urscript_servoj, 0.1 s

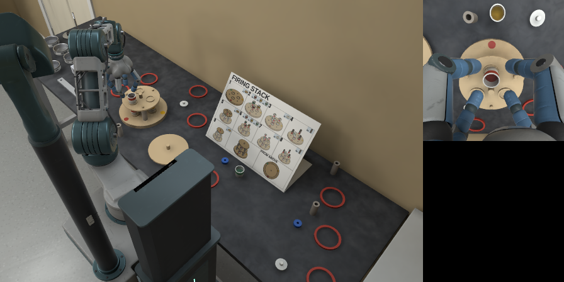R joints 9 35 30 91 0 59 1, 530 -324 938, 0 0 -100, 70 -71 1, 56, tips 0 -38 158, 37 0 158, 0 38 158, -37 0 158. Torso joints 594. Base. Camera -548 265 1907, 47 -48 -74, -72 -70 0
servoj([0.1539, 0.6180, 0.5215, 1.5868, 0.0001, 1.0279, 0.0245])
rq_move(165)
set_thumb([0.000, -0.038, 0.158])
set_index([0.037, 0.000, 0.158])
set_middle([0.000, 0.038, 0.158])
set_ring([-0.037, 0.000, 0.158])
set_torso([0.594])
set_base([0.000, 0.000, 0.0000])

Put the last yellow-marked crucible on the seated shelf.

servoj([0.0829, 0.6348, 0.5116, 1.6925, 0.0008, 0.9353, 0.0784])
set_thumb([0.000, -0.038, 0.157])
set_ring([-0.038, 0.000, 0.158])
set_base([0.000, 0.000, 0.0001])
